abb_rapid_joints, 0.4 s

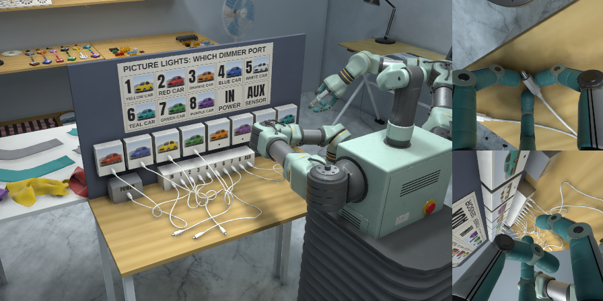R joints 121 54 -111 100 -77 57 26, 570 -196 261, 40 56 -73, -91 15 -38, 31, tips 0 28 102, 18 10 147, -18 10 147. L joints 87 -6 -100 100 -125 98 164, 352 -122 -1, 0 1 -100, 5 100 1, 21, tips 0 18 133, 16 -9 133, -16 -9 133. Torso joints 283. Base. Camera -650 927 924, 76 -46 -47, -51 -86 0
T_ROB_R: MoveAbsJ [120.9,53.9,-111.1,100.4,-77.2,57.2,25.9], vmax, fine, tool0;
T_ROB_R: g_MoveTo 30.6;
T_ROB_R: Set_thumb [0.0,28.3,102.4];
T_ROB_R: Set_index [18.3,10.3,146.9];
T_ROB_R: Set_middle [-18.0,10.0,146.6];
T_ROB_L: MoveAbsJ [86.5,-5.9,-99.6,100.3,-125.2,98.4,164.0], vmax, fine, tool0;
T_ROB_L: g_MoveTo 20.9;
T_ROB_L: Set_thumb [0.0,18.2,132.8];
T_ROB_L: Set_index [16.0,-9.3,132.7];
T_ROB_L: Set_middle [-16.1,-9.4,132.5];
Set_torso [283.3];
Set_base [0.0,0.0,0.0];

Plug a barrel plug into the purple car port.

T_ROB_R: MoveAbsJ [120.8,53.9,-111.1,100.4,-77.2,57.2,25.9], vmax, fine, tool0;
T_ROB_R: Set_thumb [0.0,28.2,102.5];
T_ROB_R: Set_index [18.3,9.9,147.2];
T_ROB_R: Set_middle [-18.6,9.8,147.1];
T_ROB_L: MoveAbsJ [86.4,-6.0,-99.7,100.1,-125.3,98.4,164.0], vmax, fine, tool0;
T_ROB_L: g_MoveTo 14.4;
T_ROB_L: Set_thumb [0.0,16.5,131.8];
T_ROB_L: Set_index [13.4,-7.6,131.6];
T_ROB_L: Set_middle [-13.2,-7.4,131.5];
